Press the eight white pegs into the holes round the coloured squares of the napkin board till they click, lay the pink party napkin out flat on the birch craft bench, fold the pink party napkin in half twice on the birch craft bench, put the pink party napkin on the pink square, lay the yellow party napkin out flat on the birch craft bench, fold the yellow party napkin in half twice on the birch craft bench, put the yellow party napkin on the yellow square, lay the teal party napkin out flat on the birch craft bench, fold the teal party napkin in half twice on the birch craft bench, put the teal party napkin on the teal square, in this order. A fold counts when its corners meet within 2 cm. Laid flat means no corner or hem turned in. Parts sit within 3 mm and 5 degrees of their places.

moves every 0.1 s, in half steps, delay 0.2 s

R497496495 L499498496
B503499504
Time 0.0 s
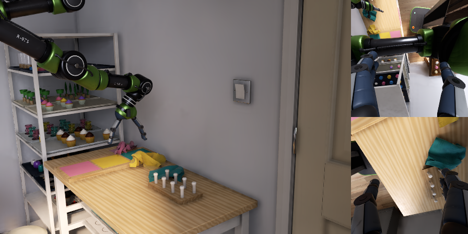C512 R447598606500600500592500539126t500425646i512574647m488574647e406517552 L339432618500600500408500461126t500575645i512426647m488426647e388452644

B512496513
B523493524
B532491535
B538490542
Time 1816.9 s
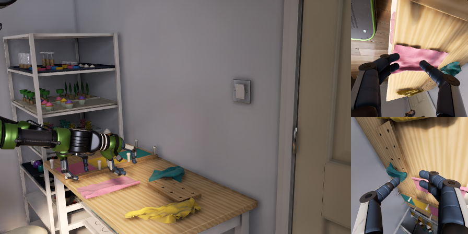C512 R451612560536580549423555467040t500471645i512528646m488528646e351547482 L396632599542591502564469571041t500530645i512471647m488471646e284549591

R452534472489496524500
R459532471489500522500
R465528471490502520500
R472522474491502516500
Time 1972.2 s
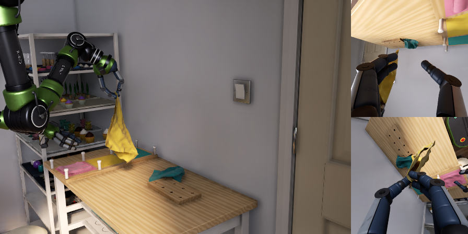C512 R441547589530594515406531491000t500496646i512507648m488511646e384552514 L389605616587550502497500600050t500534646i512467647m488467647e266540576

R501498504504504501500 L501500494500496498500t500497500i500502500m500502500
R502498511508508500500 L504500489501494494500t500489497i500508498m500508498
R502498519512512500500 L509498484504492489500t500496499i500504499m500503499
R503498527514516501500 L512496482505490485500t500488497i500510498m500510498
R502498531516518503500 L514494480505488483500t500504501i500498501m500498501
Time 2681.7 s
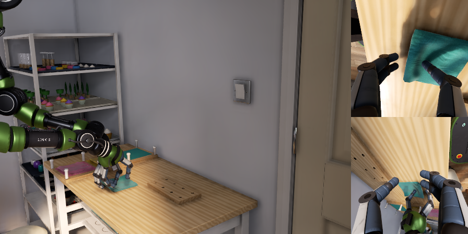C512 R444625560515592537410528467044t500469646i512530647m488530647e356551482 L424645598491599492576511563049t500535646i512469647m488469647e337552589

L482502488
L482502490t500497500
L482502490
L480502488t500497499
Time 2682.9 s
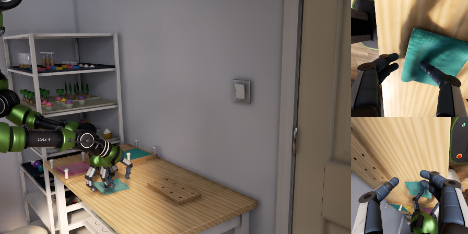C512 R444625560515592537410528467044t500469646i512530647m488530647e356551482 L417645592491599492576512563045t500531645i512469647m488469647e329554588

L482502488
L482502488t500501501
L482502488
L482502488
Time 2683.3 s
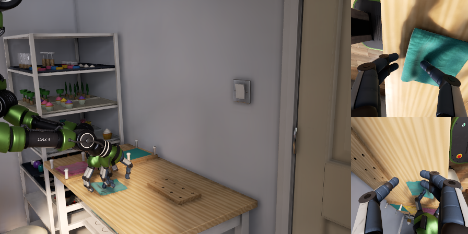C512 R444625560515592537410528467044t500469646i512530647m488530647e356551482 L415645591491599492576512563045t500532646i512469647m488469647e327554588

L482504488
L482502488
L482502488
L482502490
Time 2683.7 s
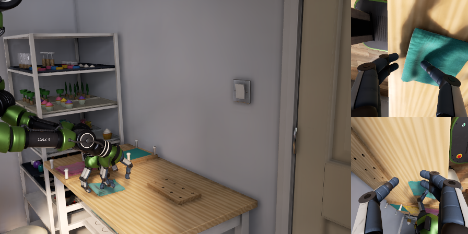C512 R444625560515592537410528467044t500469646i512530647m488530647e356551482 L413645589491599493576511563046t500532646i512469647m488469647e324555588

L482502490t500499500
L482502490
L482502488
L484502489
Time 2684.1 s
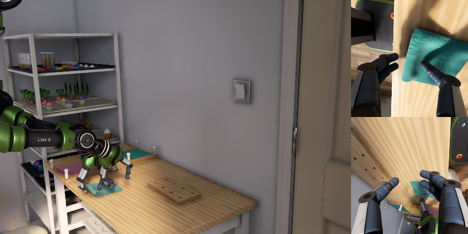C512 R444625560515592537410528467044t500469646i512530647m488530647e356551482 L410645587491599492576512563046t500532646i512469647m488469647e322555588

L484502489
L484502489
L484502489
L482502488
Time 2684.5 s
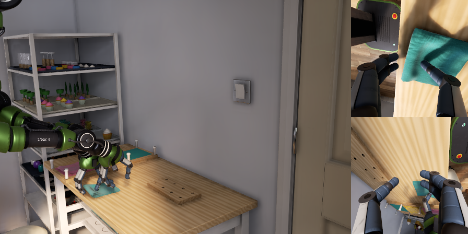C512 R444625560515592537410528467044t500469646i512530647m488530647e356551482 L408645586491599492576512563046t500532646i512469647m488469647e320555588

L484502491t500499500
L485502491
Lt500499500
Lt500499499
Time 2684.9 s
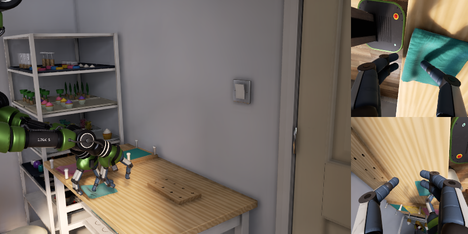C512 R444625560515592537410528467044t500469646i512530647m488530647e356551482 L406645584491599492576512563046t500532646i512469647m488469647e318555588

hold
L496502499
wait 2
L498502500502502498500
L496502499503502495500t500501501
L496504499506504491500
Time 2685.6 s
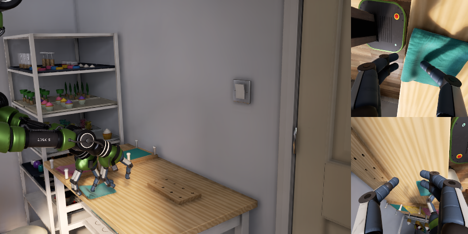C512 R444625560515592537410528467044t500469646i512530647m488530647e356551482 L405645583491599492576512563045t500531645i512469647m488469647e317555588

L494506499509504487500
L494506499511504484500
L494504499514504482500
L496504499514504482500
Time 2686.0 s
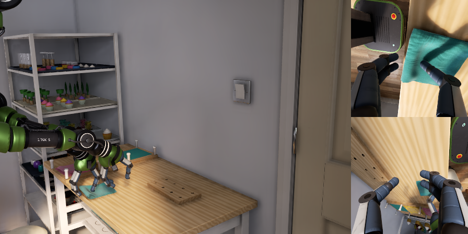C512 R444625560515592537410528467044t500469646i512530647m488530647e356551482 L405645583495600496578507562045t500531645i512469647m488469647e315555588

L496504497514506482500t500501501
L496504497514506482500
L495506497512506480500
L494506499512504480500t500500499
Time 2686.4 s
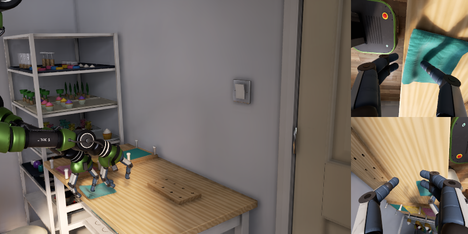C512 R444625560515592537410528467044t500469646i512530647m488530647e356551482 L404646583505600504579494560046t500532646i512469647m488469647e311556589

L496508499512504480500
L496508499514504482500
L496510499514506482500
L496510497511506484500
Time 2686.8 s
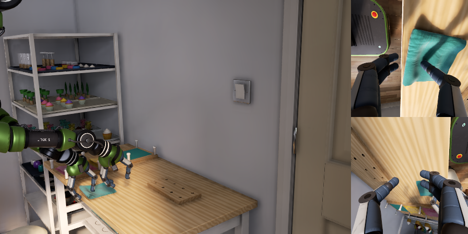C512 R444625560515592537410528467044t500469646i512530647m488530647e356551482 L404647583516598511580481557046t500532645i512469647m488469647e308555590

L496508497509504485500
L496506499506502489500
L498504500
Lt500499501
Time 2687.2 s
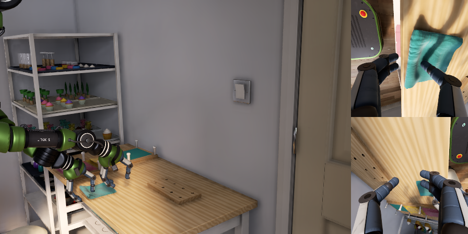C512 R444625560515592537410528467044t500469646i512530647m488530647e356551482 L404649583526595517579469553046t500533645i512469647m488469647e307555591

hold
hold
hold
Lt500495500i500505500m500505500
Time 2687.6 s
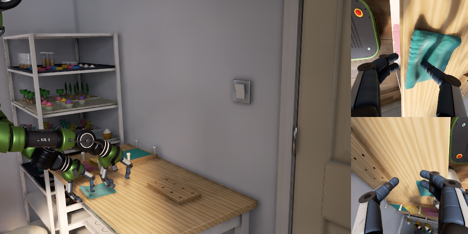C512 R444625560515592537410528467044t500469646i512530647m488530647e356551482 L404649583529594519578466552046t500532646i512469647m488469647e307555591

L498502500502500500500t500494500i500506500
L496502499502500498500m500505500
L494504499505500497500t500496499i500502499m500502499
L492504498505500495500t500492498i500504499m500505499
L492502498505500493500t500497499i500502499m500502499
